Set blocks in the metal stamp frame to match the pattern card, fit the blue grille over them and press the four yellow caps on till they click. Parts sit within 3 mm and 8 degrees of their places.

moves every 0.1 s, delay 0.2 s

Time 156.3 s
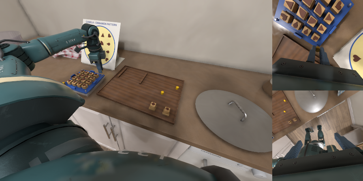C544 R572501268499600500579500439110e588474200 L448594388500600500498500600015e404542327 E537544

L500506500
L500504500
L500503500
L500502500
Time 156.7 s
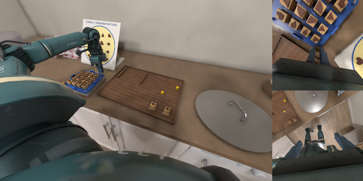C544 R572501268499600500579500439110e588474200 L448598388500600500498500600015e404543326 E537544

hold
hold
hold
L500503500
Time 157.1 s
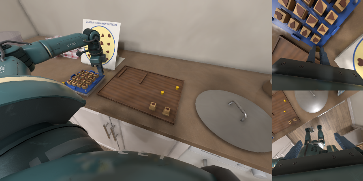C544 R572501268499600500579500439110e588474200 L448599388500600500498500600015e404543326 E537544

L500506500
L500507500
L500508500
L500509500
hold
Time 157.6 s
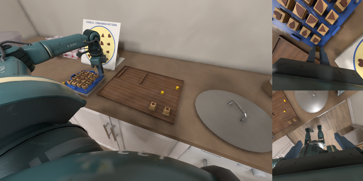C544 R572501268499600500579500439110e588474201 L448600389500600501498499600015e404543327 E537544

L500507500
L500505500
hold
hold
hold
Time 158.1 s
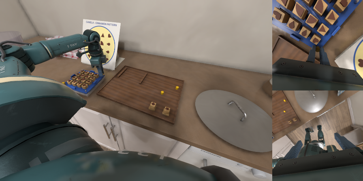C544 R572501268499600500579500439110e588474201 L447600388500600501498499600015e404543327 E537544

L500502500
L500499500
hold
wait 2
L500498500500500500510
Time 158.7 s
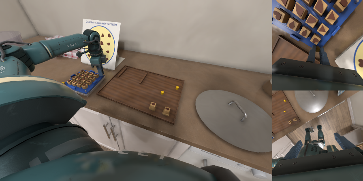C544 R572501268499600500579500439110e588474200 L448600388500600500498500600015e404543326 E537544

L500498500500500500506
hold
hold
L501493500
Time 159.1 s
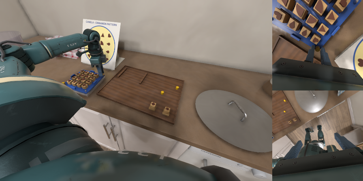C544 R572501268499600500579500439110e588474200 L448599388500600500498500600021e404543326 E537544

L501480500
L513474497500502500500
L535480492500504500500e512498511
L552490489500506500508e520499518
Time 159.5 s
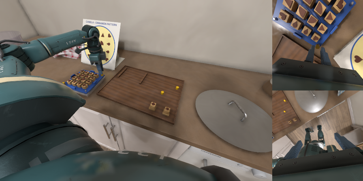C544 R572501268500600500579500439110e588474200 L448593388500600500498500600021e404543326 E537544

L558497488500507500500
L559501487500508500500
L559502487500508500500
L560503487499507500500
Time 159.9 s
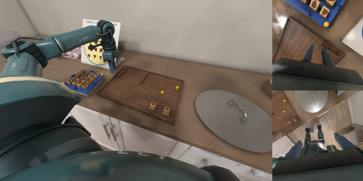C544 R572501268499600500579500439110e588474200 L470589383500600501508499600029e412542333 E537544

L560503487499507500500
L560502487500507500500
L560502487500507499500
L559502487500507499500
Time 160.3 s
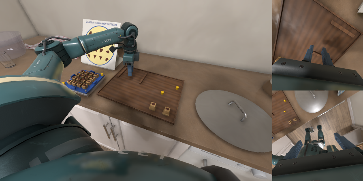C544 R572501268500600500579500439110e588474200 L496591377499600500519500598029e428545341 E537544

L559503487500508500500
L560503487501508500500
L560502487501507499500
L559502487500507499500
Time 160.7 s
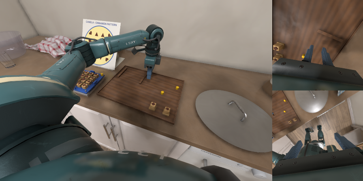C544 R572501268500600500579500439110e588474200 L522591371499600500530500595029e449547346 E537544

L559502487500507500500
L553504488500506500500
L542507491501505499500
L527508495501503499500
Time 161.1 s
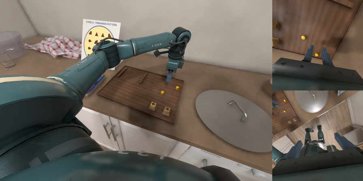C544 R572501268500600500579500439110e588474200 L548592365499600500539501592029e473547345 E537544

L514507497
L506504499
L502502500
L500501500
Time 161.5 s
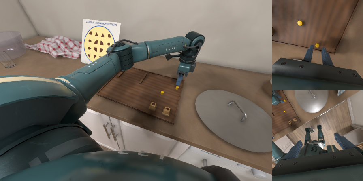C544 R572501268500600500579500439110e588474200 L558595363500600500543500590029e486547341 E537544

hold
hold
hold
L501508499
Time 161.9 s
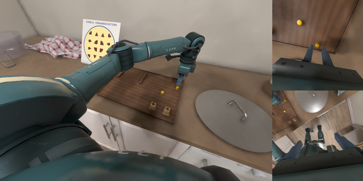C544 R572501268499600500579500439110e588474200 L558596363500600500543500590029e486547340 E537544

L501516499
L501520499499501500500
L500518499
L500512500500500500500
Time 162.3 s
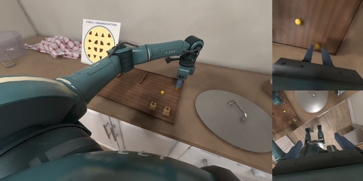C544 R572501268499600500579500439110e588474200 L559600362500600500543500590029e487549340 E537544

L499506500500499500479
hold
L500500500500500500500
hold
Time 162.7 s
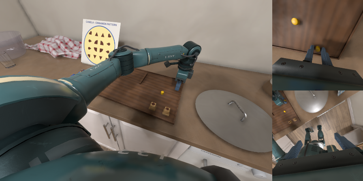C544 R572501268499600500579500439110e588474200 L559605362500600499543501590021e487551340 E537544

L500497500
L500486501
L497473501
L484466504500501500500
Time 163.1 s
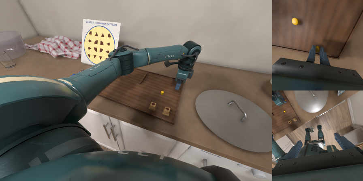C544 R572501268499600500579500439110e588474200 L559604362500600499543500590015e487551340 E537544

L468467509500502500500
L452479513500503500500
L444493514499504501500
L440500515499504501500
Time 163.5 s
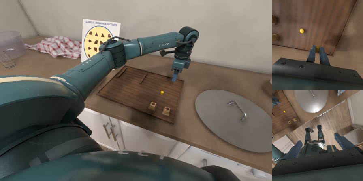C544 R572501268499600500579500439110e588474200 L549590365501600500545499589015e480546343 E537544

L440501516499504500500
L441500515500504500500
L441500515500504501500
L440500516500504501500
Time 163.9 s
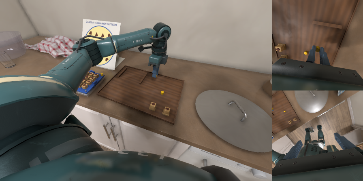C544 R572501268499600500579500439110e588474200 L523589372501600500550500587015e456546347 E537544

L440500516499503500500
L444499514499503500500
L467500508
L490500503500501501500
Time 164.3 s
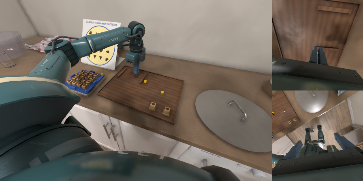C544 R572501268499600500579500439110e588474200 L498589379501600500555500584005e434545343 E537544

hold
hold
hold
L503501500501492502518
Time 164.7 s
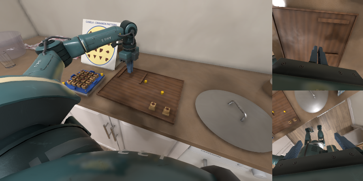C544 R572501268499600500579500439110e588474200 L492589381500600499556500583005e428545341 E537544

L507503500502482504500
L511504500503473507500
L512505500503466509500
L514505500502463509500
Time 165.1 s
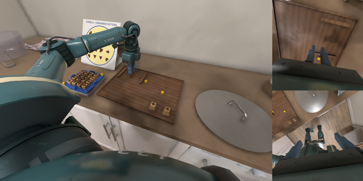C544 R572501268500600500579500439110e588474200 L494590381496600501540501591023e431545342 E537544

L514505499501463509500
L514505498499463510500e532495506
L514505498498463510500e533490505
L515504497497463509500e533487504
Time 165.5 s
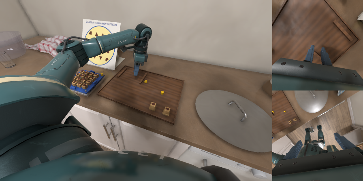C544 R572501268500600500579500439110e588474200 L500592380482598497487501599023e443546345 E537544

L516505496496463509500e535491502
L518505497495463508500e536497500
L519507496494464507500
L518508497494470505500
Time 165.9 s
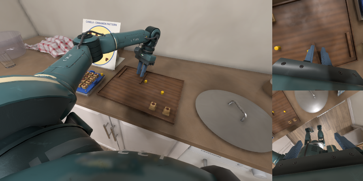C544 R572501268500600500579500439110e588474200 L507594379475594478436500577023e457542347 E537544

L516509498495478503500
L512507499498487501500
L508505499500495500500
L503503500500499500500
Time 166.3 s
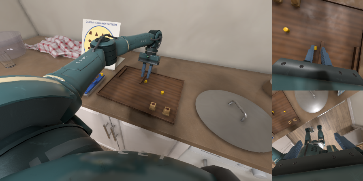C544 R572501268500600500579500439110e588474200 L514598377481590461411500545023e471544345 E537544

L501502500
hold
hold
hold
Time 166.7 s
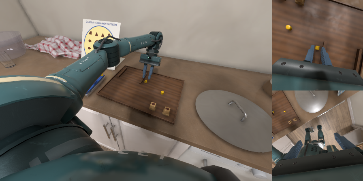C544 R572501268499600500579500439110e588474200 L516599377481590461410500543023e474545345 E537544

L500504499
L500508498
L500509498
L500509499
L500509500
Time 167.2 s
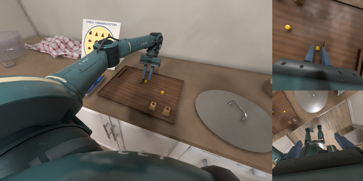C544 R572501268499600500579500439110e588474200 L516600377481590461410500543023e473546345 E537544

L500507500
L500505500
L500503500500500500485
hold
